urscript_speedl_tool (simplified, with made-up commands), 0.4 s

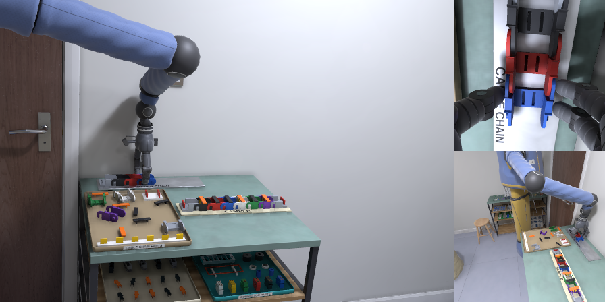R -260 679 1825, 1 100 1, -34 -1 94, 60, tips 0 -41 177, 15 41 178, -15 41 178. Base. Camera 717, 3 29 96, 100 -10 0

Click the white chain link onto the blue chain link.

speedl(in_tool([0.001, 0.000, -0.003, 0.00, 0.00, 0.00]), a=5)
rq_move(133)
set_thumb([0.000, -0.008, 0.000])
set_index([0.000, 0.006, 0.000])
set_middle([0.000, 0.009, 0.000])
set_base([0.000, 0.000, 0.000])
